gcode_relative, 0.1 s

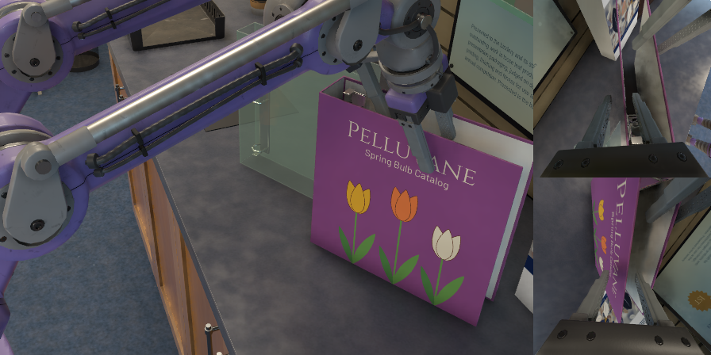R 669 -22 269, 44 10 -89, 77 47 43, 48. L 670 100 267, 28 -46 -84, -85 -53 0, 38. Camera 214 -609 743, 28 75 -60, 94 -34 0

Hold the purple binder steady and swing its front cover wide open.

G4 P0
